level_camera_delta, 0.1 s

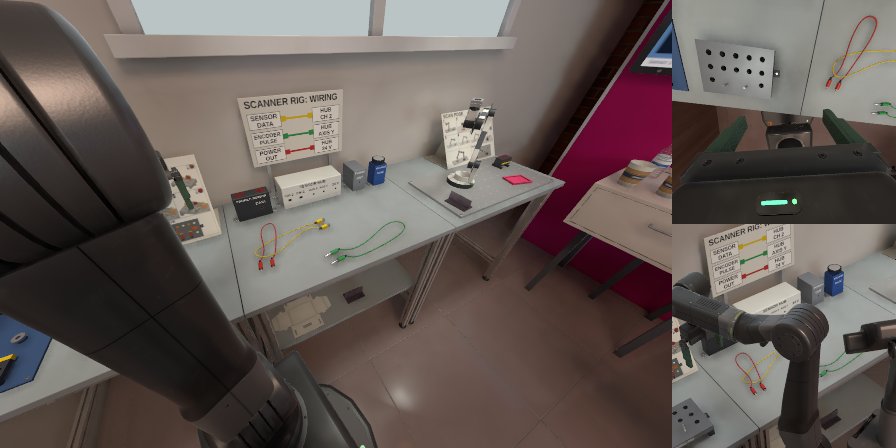R -383 292 387, 0 100 0, 78 0 63, 110. Base. Head -39 40. Camera 584, 0 64 77, 100 0 0

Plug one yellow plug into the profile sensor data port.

R500500501500500500500 B495478500
